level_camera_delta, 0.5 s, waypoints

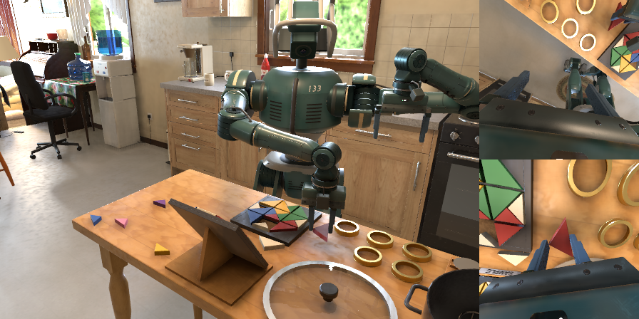R 220 531 855, 0 100 0, 96 0 -27, 41. L 447 308 973, 0 100 0, -95 0 31, 110. Base. Camera 590, 0 36 93, 100 1 0

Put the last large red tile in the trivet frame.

R473499519501569500498
